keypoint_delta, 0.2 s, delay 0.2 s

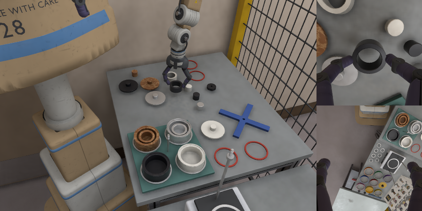R -179 155 342, 0 100 0, 78 0 63, 126, tips 0 -74 146, 0 74 147. L 74 677 853, 0 100 1, 95 0 -31, 52, tips 0 35 146, 0 -34 146. Base. Camera 740, -1 69 72, 100 1 0

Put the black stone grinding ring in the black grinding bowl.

R500500500500500500500500500 L494451485484499502514500496t500490498i500513497 B500500500
